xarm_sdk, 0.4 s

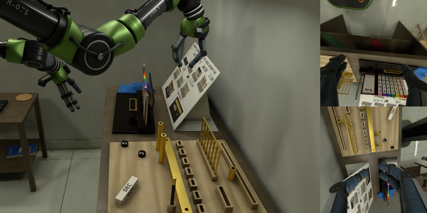R 610 144 1132, -13 0 -99, -99 2 13, 23, tips 0 -21 145, 12 20 147, -12 20 147. L 232 296 922, 48 0 -88, 0 100 -1, 126, tips 0 72 146, 12 -71 147, -12 -71 147. Base. Camera 385 -679 1423, 16 86 -48, 99 -14 7
right.set_servo_cartesian([609.6, 143.8, 1132.0, 172.7, -0.4, -91.3])
right.set_gripper_position(158)
right.move_thumb(0.0, -20.5, 145.1)
right.move_index(11.5, 20.0, 146.6)
right.move_middle(-11.5, 19.9, 146.6)
left.set_servo_cartesian([232.1, 295.8, 921.5, -179.6, 28.6, -179.6])
left.set_gripper_position(847)
left.move_thumb(0.0, 71.9, 145.6)
left.move_index(11.5, -70.9, 146.7)
left.move_middle(-11.5, -70.7, 146.5)
base.move(0.0, 0.0, 0.0)

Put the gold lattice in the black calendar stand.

right.set_servo_cartesian([660.1, 28.1, 1076.6, 174.1, -0.1, -90.5])
right.set_gripper_position(155)
right.move_thumb(0.0, -20.1, 145.1)
right.move_index(11.5, 20.1, 146.6)
right.move_middle(-11.5, 20.0, 146.5)
left.set_servo_cartesian([232.2, 295.9, 921.6, -179.7, 28.6, -179.6])
left.set_gripper_position(845)
left.move_thumb(0.0, 71.8, 145.1)
left.move_index(11.5, -70.3, 146.9)
left.move_middle(-11.5, -70.5, 147.0)
base.move(0.0, -0.1, 0.0)
